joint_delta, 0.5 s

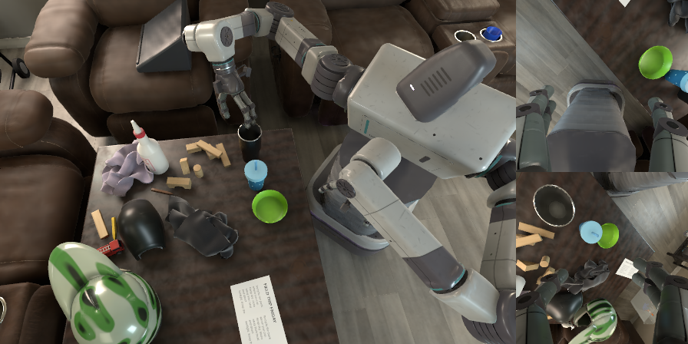R joints -48 59 99 124 -63 98 103, 401 -430 377, 16 37 -91, 4 92 39, 91, tips 0 -57 146, 12 51 147, -12 51 147. L joints 115 16 -75 115 -87 104 10, 414 -32 315, 0 0 -100, 0 -100 0, 126, tips 0 75 145, 12 -74 147, -12 -74 147. Torso joints 20. Camera 810 -32 1060, -38 -30 -87, -62 79 0

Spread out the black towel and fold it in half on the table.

R517478368469584318482466t500515500i500478500m500478500
